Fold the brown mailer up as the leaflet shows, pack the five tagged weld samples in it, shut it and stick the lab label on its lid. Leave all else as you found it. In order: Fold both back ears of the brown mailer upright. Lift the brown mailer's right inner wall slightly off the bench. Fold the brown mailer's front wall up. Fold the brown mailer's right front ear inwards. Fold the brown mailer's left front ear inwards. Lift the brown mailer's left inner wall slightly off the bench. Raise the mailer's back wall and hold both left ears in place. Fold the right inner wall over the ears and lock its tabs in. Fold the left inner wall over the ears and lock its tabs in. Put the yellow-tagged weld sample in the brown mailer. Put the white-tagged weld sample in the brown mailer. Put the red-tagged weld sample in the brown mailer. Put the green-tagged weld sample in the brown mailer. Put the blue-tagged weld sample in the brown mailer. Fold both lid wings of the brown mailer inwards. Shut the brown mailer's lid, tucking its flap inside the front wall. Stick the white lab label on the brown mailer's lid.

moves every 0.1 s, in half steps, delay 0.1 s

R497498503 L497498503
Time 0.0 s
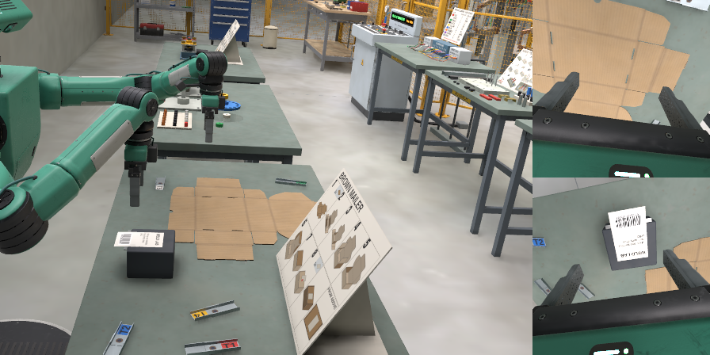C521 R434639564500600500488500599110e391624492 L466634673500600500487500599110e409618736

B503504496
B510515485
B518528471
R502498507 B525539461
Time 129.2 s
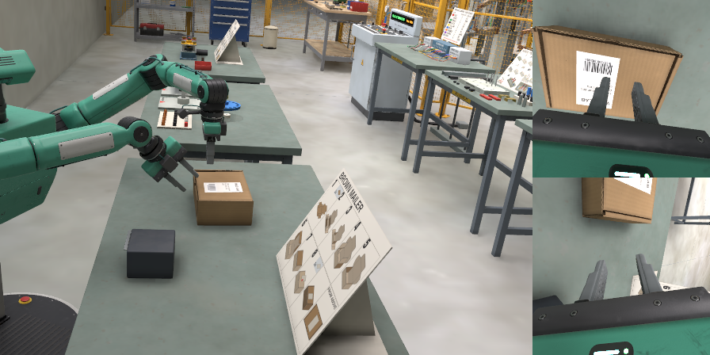C521 R460650614562571534562429534040e350620542 L468652671500600500484500599031e413603747

L484462600e473502573
L484462600e472504572
L484466594e474506563
L490476561
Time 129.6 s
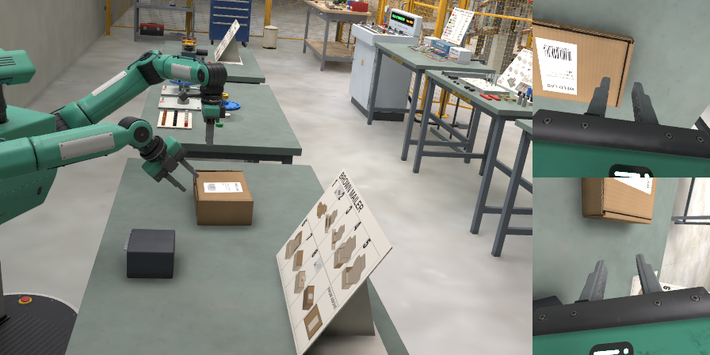C521 R460650614562571534562429534040e350621542 L466645692500600500484500599031e406603764

hold
hold
hold
hold
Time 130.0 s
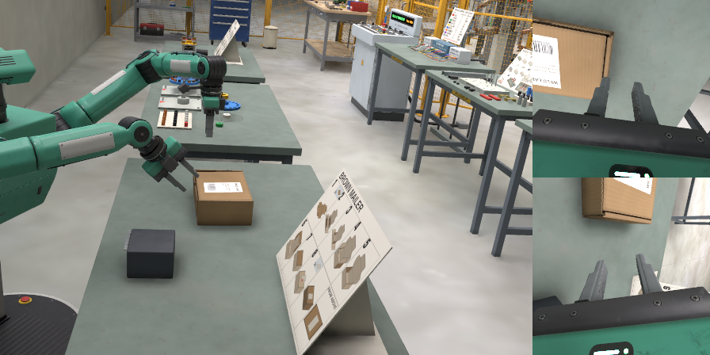C521 R460650614562571534562429534040e350621542 L465642700500600500484500599031e404604770

hold
R497496500 L496496499
hold
hold
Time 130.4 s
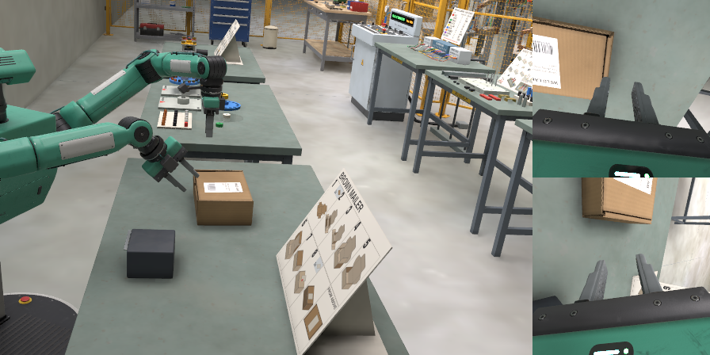C521 R460650614562571534562429534040e350620542 L464642700500600500484500599031e404604770

L496498499
hold
hold
hold
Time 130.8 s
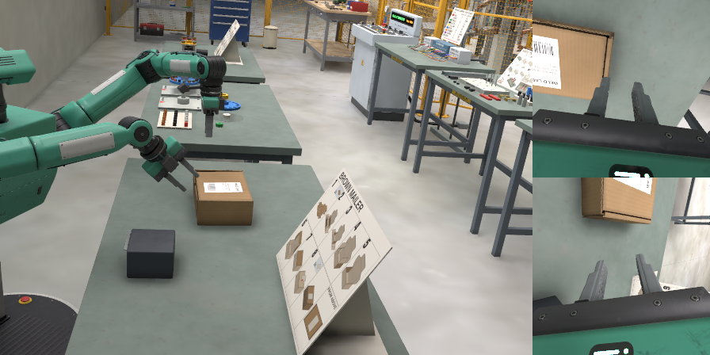C521 R460649614562571534562429534040e350620543 L464642700500600500484500599031e404604770

R497498500
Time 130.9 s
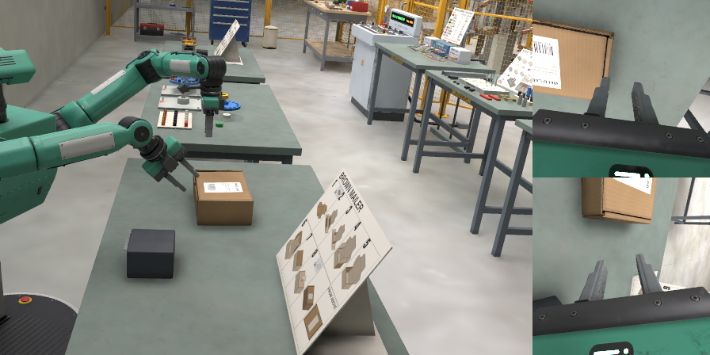C521 R460649614562571534562429534040e350620543 L464642700500600500484500599031e404604770

done
